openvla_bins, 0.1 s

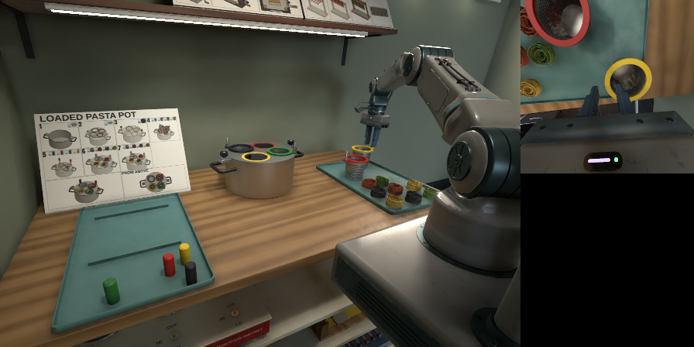R 463 -129 1144, -3 93 38, -38 -36 85, 28. Base. Camera 1308, 2 -92 -38

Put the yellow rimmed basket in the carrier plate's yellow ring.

128 133 130 128 128 128 66 128 128 128
